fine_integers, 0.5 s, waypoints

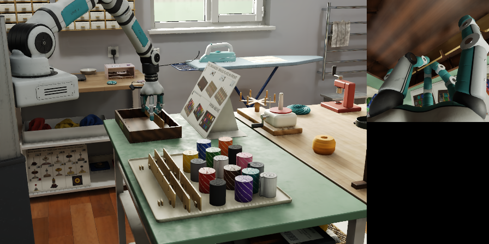R 636 197 870, 2 -4 -100, 95 -32 3, 1, tips 0 -8 144, 89 -29 145, 6 7 144, -5 7 143, -89 -29 145. Base. Camera -382 -1441 1396, 56 78 -28, 81 -59 -1
63577,19687,87047,25223,18021,-174,98,0,-765,14351,8904,-2894,14496,630,671,14415,-525,681,14343,-8904,-2895,14496,0,0,0

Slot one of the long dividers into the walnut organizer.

63577,19687,86847,25220,18023,-202,30,200,516,13565,8994,-2909,14483,-303,-464,13504,533,-608,13229,-8994,-2910,14483,26,31,-1
